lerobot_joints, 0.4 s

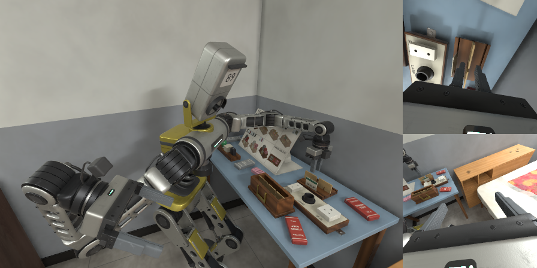R joints 135 134 -64 121 -51 100 -22, 179 -434 339, 80 38 -46, 46 -88 6, 110. L joints 82 52 -77 88 84 -96 -4, 493 293 101, 0 0 -100, 64 77 0, 23. Torso joints 331. Base. Camera 382 -630 628, -44 81 -38, 89 46 -5
{"right_j1.pos": 135.1, "right_j2.pos": 133.8, "right_j3.pos": -64.5, "right_j4.pos": 121.3, "right_j5.pos": -50.9, "right_j6.pos": 99.8, "right_j7.pos": -22.5, "right_grip.pos": 100, "left_j1.pos": 81.7, "left_j2.pos": 51.7, "left_j3.pos": -77.1, "left_j4.pos": 88.3, "left_j5.pos": 84.5, "left_j6.pos": -96.2, "left_j7.pos": -4.1, "left_grip.pos": 21, "t1.pos": 331.2, "forward.pos": 0.0, "left.pos": 0.0, "turn_left.pos": 0.0}

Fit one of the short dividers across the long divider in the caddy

{"right_j1.pos": 135.0, "right_j2.pos": 133.7, "right_j3.pos": -64.5, "right_j4.pos": 121.3, "right_j5.pos": -50.9, "right_j6.pos": 99.8, "right_j7.pos": -22.5, "right_grip.pos": 100, "left_j1.pos": 81.0, "left_j2.pos": 51.8, "left_j3.pos": -77.2, "left_j4.pos": 88.3, "left_j5.pos": 84.1, "left_j6.pos": -95.4, "left_j7.pos": -3.9, "left_grip.pos": 21, "t1.pos": 331.2, "forward.pos": -0.3, "left.pos": 0.0, "turn_left.pos": 0.0}
